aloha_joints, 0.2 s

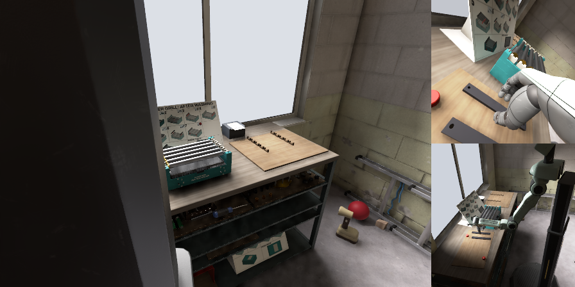R joints -20 22 72 -37 -93 87, 639 70 44, 0 0 -100, 35 -94 0, 38, tips 19 28 149, 30 84 150, 9 85 150, -14 49 79. Torso joints 697. Base. Camera -275 -129 633, 88 -16 -44, -18 -98 -1
[-0.344, 0.379, 1.259, -0.645, -1.616, 1.523, 0.33, 0.019, 0.028, 0.149, 0.030, 0.084, 0.150, 0.009, 0.085, 0.150, -0.014, 0.049, 0.079, 0.697, 0.000, 0.000, 0.000]

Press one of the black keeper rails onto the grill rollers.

[-0.344, 0.378, 1.231, -0.645, -1.592, 1.542, 0.33, 0.019, 0.028, 0.149, 0.030, 0.084, 0.150, 0.009, 0.085, 0.150, -0.014, 0.049, 0.079, 0.697, 0.000, 0.000, 0.000]
